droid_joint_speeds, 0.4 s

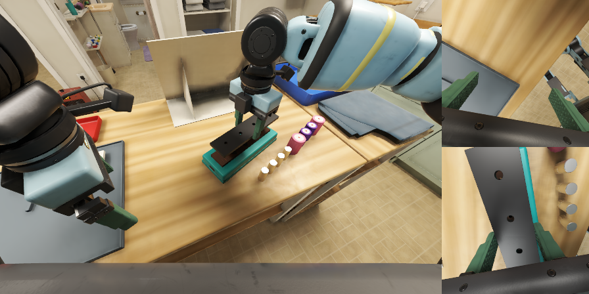R joints 134 23 -91 94 101 -93 -60, 514 -73 102, 0 0 -100, -75 -66 0, 55. L joints 152 49 -90 139 -61 90 41, 312 179 146, 0 0 -100, -75 -66 0, 110. Torso joints 330. Base. Head 0 51. Camera 215 1 385, 63 0 -77, 0 -100 0

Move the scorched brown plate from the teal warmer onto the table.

[0.07, 0.45, -0.01, 0.16, 0.03, -0.08, -0.28, 0.59, -0.12, -0.52, -0.07, -0.49, -0.18, -0.07, 0.00, 0.12, -0.006, 0.000, 0.000, 0.000, 0.00, 0.00]
